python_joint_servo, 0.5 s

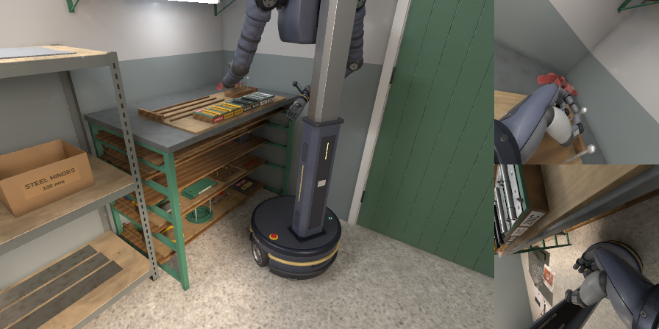R joints 10 29 -48 66 97 -67 16, 264 -88 828, -74 66 -11, 47 39 -79, 45, tips 15 17 124, 21 77 125, 4 77 125, -12 78 122, -27 80 109. L joints 23 8 -20 49 137 -28 -39, 656 67 977, 31 -94 -11, -95 -32 0, 0, tips 17 -36 107, 19 -51 108, 6 -44 68, -10 -40 60, -21 -40 55. Torso joints 904. Base. Camera -1069 830 1314, 80 -38 -46, -42 -91 1
right.servo_j([0.166, 0.508, -0.831, 1.144, 1.688, -1.163, 0.272])
right.gripper.move(0.045)
right.move_thumb(0.015, 0.017, 0.124)
right.move_index(0.021, 0.077, 0.125)
right.move_middle(0.004, 0.077, 0.125)
right.move_ring(-0.012, 0.078, 0.122)
right.move_little(-0.027, 0.080, 0.109)
left.servo_j([0.400, 0.143, -0.358, 0.863, 2.385, -0.488, -0.689])
left.gripper.move(0.000)
left.move_thumb(0.017, -0.036, 0.107)
left.move_index(0.019, -0.051, 0.108)
left.move_middle(0.006, -0.044, 0.068)
left.move_ring(-0.010, -0.040, 0.060)
left.move_little(-0.021, -0.040, 0.055)
torso.move(0.904)
base.move(0.000, 0.000, 0.000)

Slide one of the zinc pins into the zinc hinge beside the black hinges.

right.servo_j([0.164, 0.510, -0.830, 1.148, 1.688, -1.162, 0.273])
right.move_thumb(0.015, 0.016, 0.124)
right.move_index(0.021, 0.078, 0.126)
right.move_middle(0.004, 0.076, 0.125)
right.move_ring(-0.012, 0.077, 0.122)
left.servo_j([0.234, 0.247, -0.364, 1.250, 2.305, -0.423, -0.664])
left.move_thumb(0.018, -0.046, 0.101)
left.move_index(0.021, -0.043, 0.103)
left.move_middle(0.006, -0.044, 0.063)
left.move_ring(-0.010, -0.041, 0.057)
left.move_little(-0.021, -0.041, 0.051)
